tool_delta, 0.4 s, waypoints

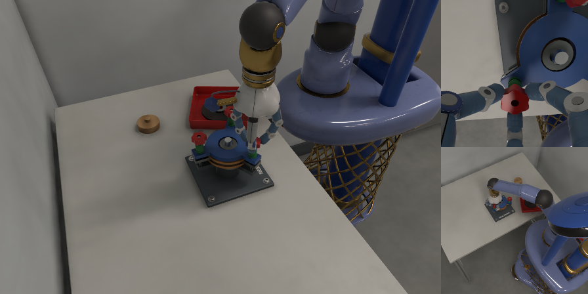R 64 502 549, 0 100 0, 22 0 97, 26, tips 0 -21 146, 19 11 146, -17 10 146. Camera 647, -1 69 73, 100 1 0

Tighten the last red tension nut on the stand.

R501499499500500518487t500499500i499500500m501500500
